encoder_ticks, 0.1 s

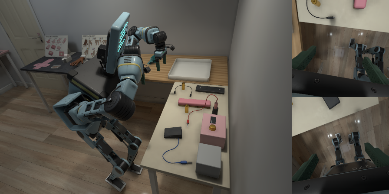R joints 141 7 -65 108 -60 108 -69, 300 15 1127, 0 0 -100, 0 -100 0, 110. L joints 61 121 -6 132 128 -92 32, 283 397 1079, 0 0 -100, 0 -100 0, 110. Torso joints 368. Base. Camera 755 -684 1649, -42 70 -58, 89 44 -11
3649,2124,1312,3282,1362,3272,1265,110,2744,3424,1979,3546,3508,1001,2411,110,368,0,0,2048

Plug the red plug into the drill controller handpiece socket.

3651,2124,1314,3287,1365,3270,1271,110,2753,3426,1976,3550,3511,999,2412,110,368,32,9,2096
